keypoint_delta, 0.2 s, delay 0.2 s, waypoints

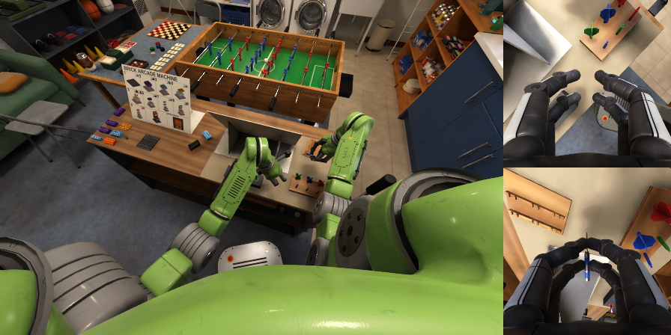R 304 667 441, -21 97 16, -13 13 -98, 0, tips 18 -5 146, 18 6 146, -18 9 146, -18 -10 147. L 107 632 322, 38 91 16, 39 0 -92, 18, tips 18 17 147, 18 -17 147, -18 -17 146, -18 16 146. Base. Camera 1546, 0 87 49, 100 0 0

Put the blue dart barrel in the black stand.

R467500447427480454439477454t500506497i500490495m500487494r500513494 L500500501502500495498500504t500500499i500500500m500500500r500500500 B500500500
